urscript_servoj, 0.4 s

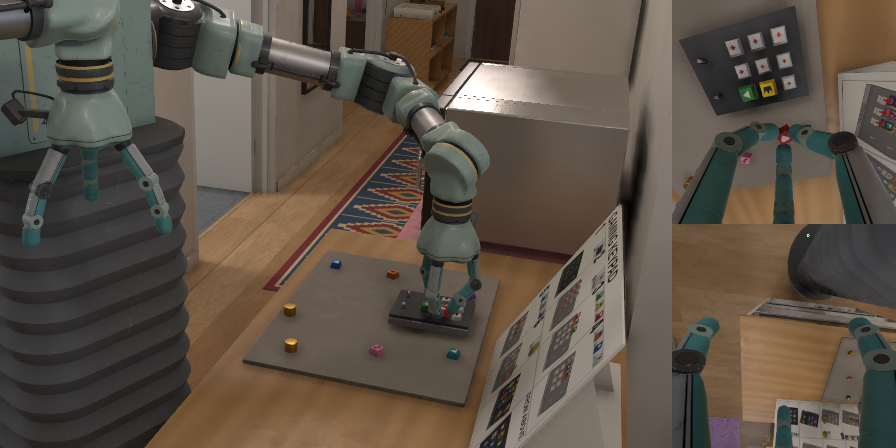R joints 108 39 -89 130 -106 110 146, 353 -144 320, 0 0 -100, 0 100 0, 142, tips 0 -82 147, 71 41 147, -71 41 147. L joints 70 52 -83 87 -132 97 47, 521 354 76, 0 0 -100, 75 66 0, 15, tips 0 14 146, 13 -7 147, -14 -8 146. Torso joints 503. Base. Camera 1136 -648 690, -59 71 -38, 76 65 4
servoj([1.8936, 0.6810, -1.5457, 2.2754, -1.8583, 1.9271, 2.5462]) # right
rq_move(0) # right
set_thumb([0.000, -0.082, 0.147]) # right
set_index([0.071, 0.041, 0.147]) # right
set_middle([-0.071, 0.041, 0.147]) # right
servoj([1.2181, 0.9035, -1.4413, 1.5114, -2.2958, 1.6890, 0.8204]) # left
rq_move(229) # left
set_thumb([0.000, 0.014, 0.146]) # left
set_index([0.013, -0.007, 0.147]) # left
set_middle([-0.014, -0.008, 0.146]) # left
set_torso([0.503])
set_base([0.000, 0.000, 0.0000])

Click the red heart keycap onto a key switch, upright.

servoj([1.8934, 0.6813, -1.5466, 2.2739, -1.8588, 1.9272, 2.5444]) # right
servoj([1.2390, 0.9791, -1.4856, 1.4438, -2.2159, 1.6217, 0.3767]) # left
rq_move(255) # left
set_thumb([0.000, 0.011, 0.145]) # left
set_index([0.009, -0.005, 0.145]) # left
set_middle([-0.010, -0.006, 0.145]) # left
set_base([0.000, 0.000, 0.0002])
